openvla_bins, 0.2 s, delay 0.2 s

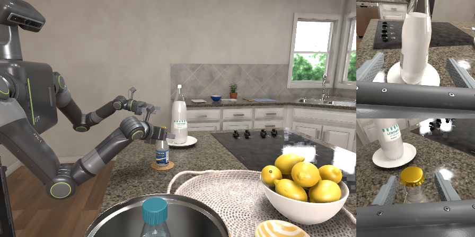R -54 70 939, 49 17 85, 85 11 -51, 65. L -122 -47 1227, 98 19 -7, -11 20 -97, 110. Camera 1308, 0 -98 -21

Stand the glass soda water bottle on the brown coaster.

128 128 128 128 128 128 255 128 128 128 128 128 128 255
